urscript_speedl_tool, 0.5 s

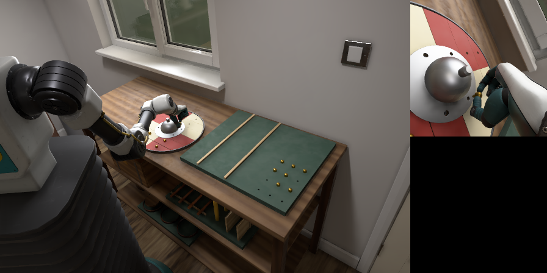R -201 773 1129, 22 98 3, 9 -5 99, 3, tips 18 32 107, 18 57 109, 7 44 66, -10 42 59, -21 41 53. Base. Camera 814, -6 60 79, 99 11 0

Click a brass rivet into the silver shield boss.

speedl(in_tool([-0.004, -0.001, 0.003, 0.00, 0.00, 0.00]), a=5)
rq_move(255)
set_thumb([0.000, 0.000, 0.000])
set_index([0.000, 0.000, 0.000])
set_middle([0.000, 0.000, 0.000])
set_ring([0.000, 0.000, 0.000])
set_little([0.000, 0.000, 0.000])
set_base([0.000, 0.000, 0.000])
